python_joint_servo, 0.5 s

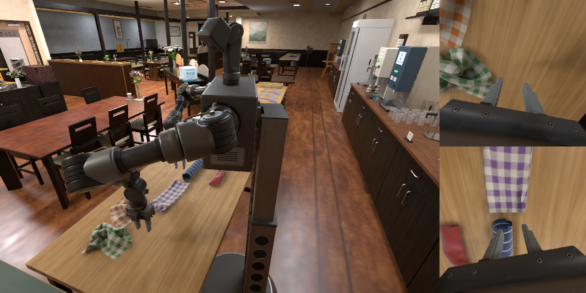R joints 79 43 -123 117 -55 -25 70, 372 -300 110, 0 0 -100, 100 -4 0, 38. L joints 78 20 -123 105 -56 -20 73, 407 171 87, 0 0 -100, -99 16 0, 42. Torso joints 910. Base. Camera -1 829 841, 10 -89 -45, -99 -11 0
right.servo_j([1.375, 0.754, -2.149, 2.034, -0.963, -0.431, 1.222])
right.gripper.move(0.038)
left.servo_j([1.355, 0.355, -2.149, 1.831, -0.977, -0.355, 1.269])
left.gripper.move(0.042)
torso.move(0.910)
base.move(0.000, 0.000, 0.000)

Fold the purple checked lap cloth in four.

right.servo_j([1.383, 0.722, -2.181, 2.035, -0.941, -0.437, 0.896])
left.servo_j([1.359, 0.356, -2.148, 1.835, -0.980, -0.353, 1.272])
torso.move(0.908)
